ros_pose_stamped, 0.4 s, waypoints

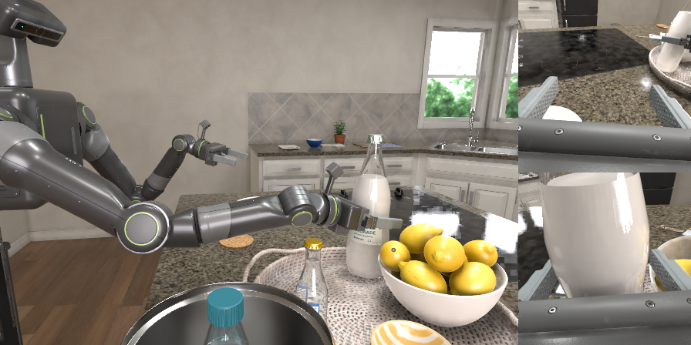R 885 -244 1063, 96 21 -21, 21 -98 0, 108. L 613 184 1127, 88 -42 -21, -43 -91 0, 110. Camera 519 -894 1308, 15 97 -21, 99 -15 0
right_pose: {position: {x: 0.8855, y: -0.2442, z: 1.0631}, orientation: {x: -0.772, y: -0.084, z: -0.626, w: 0.066}}
right_gripper: {position: 0.1077}
left_pose: {position: {x: 0.6126, y: 0.1839, z: 1.1265}, orientation: {x: 0.760, y: -0.170, z: 0.613, w: 0.137}}
left_gripper: {position: 0.1100}

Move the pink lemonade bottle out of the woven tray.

right_pose: {position: {x: 0.8839, y: -0.2436, z: 1.0630}, orientation: {x: -0.772, y: -0.084, z: -0.626, w: 0.066}}
right_gripper: {position: 0.0677}
